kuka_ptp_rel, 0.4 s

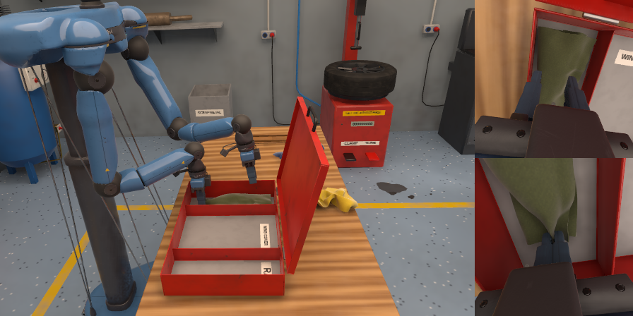R joints -29 -11 114 -1 -101 29, 340 -77 27, 4 0 -100, 0 -100 0, 4. L joints -30 24 86 0 -99 29, 545 -48 114, 17 -10 -98, -2 -100 9, 34. Torso joints 762. Base. Camera 547 -1281 834, -4 89 -45, 100 3 -4

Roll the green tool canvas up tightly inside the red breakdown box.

R: PTP_REL {A1 -1.41, A2 -1.95, A3 1.82, A4 -0.42, A5 0.78, A6 1.33}
R: GRIP(3.0)
L: PTP_REL {A1 -1.94, A2 5.79, A3 -14.01, A4 -3.71, A5 6.10, A6 1.86}
